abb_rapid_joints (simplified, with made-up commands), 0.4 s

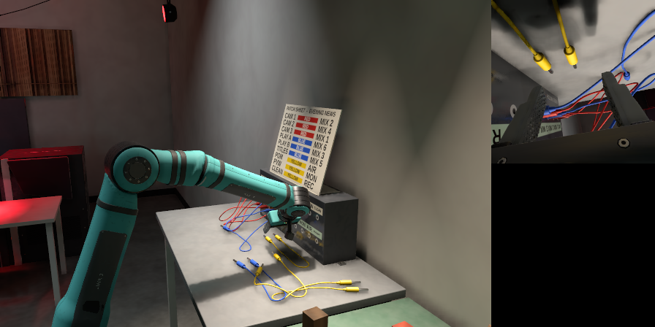R joints -20 15 98 51 69 -104, 704 409 71, -17 72 -68, -97 -23 0, 61. Camera 391 -941 604, 15 97 -20, 99 -15 -1
MoveAbsJ [-20.1,15.2,98.1,51.3,69.3,-103.6], v10, fine, tool0;
g_MoveTo 60.5;

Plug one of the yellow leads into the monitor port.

MoveAbsJ [-20.6,15.5,98.4,51.4,68.7,-103.7], v10, fine, tool0;
g_MoveTo 31.5;
